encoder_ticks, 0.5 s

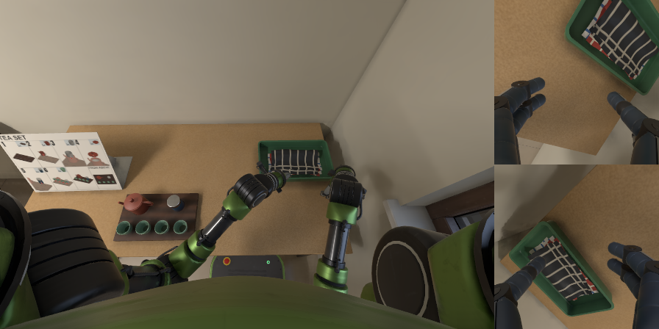R joints 12 -23 135 -16 -58 -160, 411 -326 946, 25 -10 -96, -83 49 -27, 79, tips 0 -48 146, 12 47 147, -12 47 147. L joints -46 -8 123 5 -57 163, 396 -100 954, 30 -17 -94, 47 -83 30, 79, tips 0 48 146, 12 -48 147, -12 -47 147. Torso joints 667. Base. Camera 97 1 1655, 48 1 -87, 2 -100 0
2190,1786,3585,1872,1384,231,79,0,-48,146,12,47,147,-12,47,147,1522,1957,3448,2106,1397,3905,79,0,48,146,12,-48,147,-12,-47,147,667,0,0,2048

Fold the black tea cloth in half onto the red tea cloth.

2184,1784,3609,1863,1334,228,100,0,-59,146,12,58,147,-12,58,147,1514,1941,3484,2107,1369,3915,100,0,59,146,12,-58,147,-12,-58,146,667,0,0,2048
